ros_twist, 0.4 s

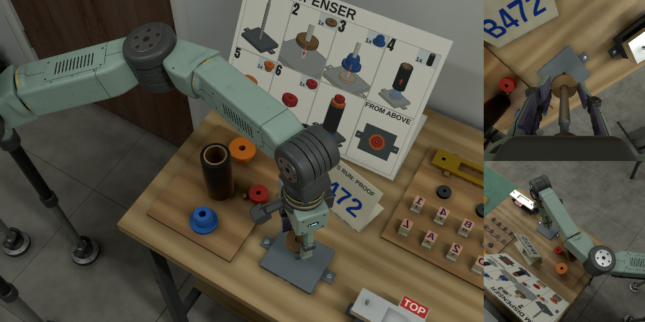R 850 -101 102, 0 -1 -100, 50 -87 1, 48. Camera 871 -544 1005, -14 54 -83, 98 19 -4

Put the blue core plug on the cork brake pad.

twist: {linear: {x: 0.000, y: 0.000, z: 0.000}, angular: {x: 0.00, y: 0.00, z: 0.00}}
gripper: {position: 0.058}
